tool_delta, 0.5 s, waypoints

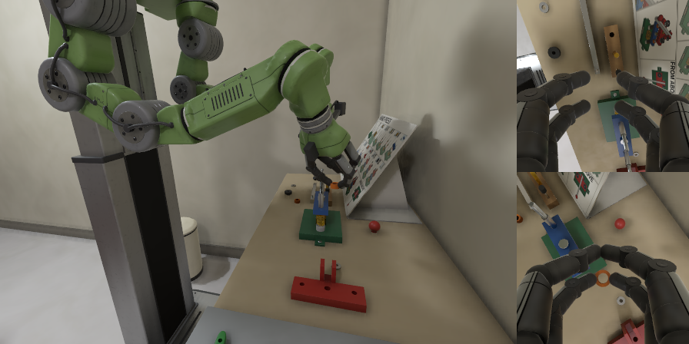R 167 170 508, 41 82 39, 69 -1 -72, 0, tips 18 -8 143, 18 5 142, -18 14 146, -18 -15 146. L 184 155 768, 5 100 9, 88 0 -47, 27, tips 19 21 147, 18 -21 147, -18 -22 147, -18 22 147. Base. Camera 345, -2 28 96, 100 6 0

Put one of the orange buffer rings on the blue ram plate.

R526451509501501500500t500503499i500496498m500487495r500514495 L518492568500489495499t500500499i500499500m500500500r500501500
